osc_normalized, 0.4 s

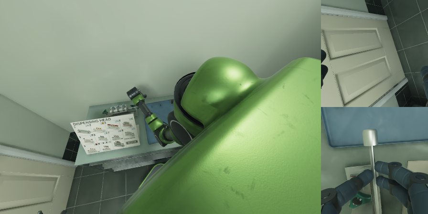R 566 -376 144, -6 1 -100, -79 61 6, 1, tips 0 -10 144, 12 8 146, -12 8 145. L 427 422 110, 68 18 -71, -68 -18 -71, 126, tips 0 75 145, 12 -74 147, -12 -74 147. Base. Head -52 55. Camera 78 -57 919, 35 -45 -82, -79 -61 0

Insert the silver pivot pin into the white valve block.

[0.019, 0.010, 0.001, -0.018, 0.004, 0.014, 1.00, 0.000, 0.000, 0.000, 0.000, 0.000, 0.000, 0.000, 0.000, 0.000, 0.000, 0.000, 0.000, 0.000, 0.000, 0.000, -1.00, 0.000, 0.000, 0.000, 0.000, 0.000, 0.000, 0.000, 0.000, 0.000, 0.000, 0.000, 0.000, 0.000, 0.000]
